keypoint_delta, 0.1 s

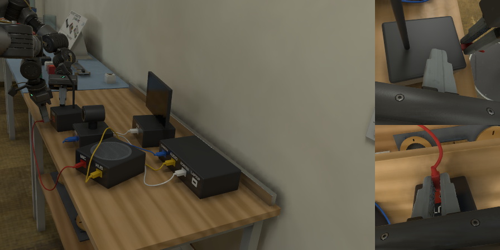R -482 588 1348, 18 98 13, -59 0 81, 10. L -438 544 1416, 18 66 -73, -97 1 -24, 0. Base. Camera 635, 4 38 92, 99 -12 0

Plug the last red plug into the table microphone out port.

R500500501496500509507500494 L500505501495502499504502501 B500500500
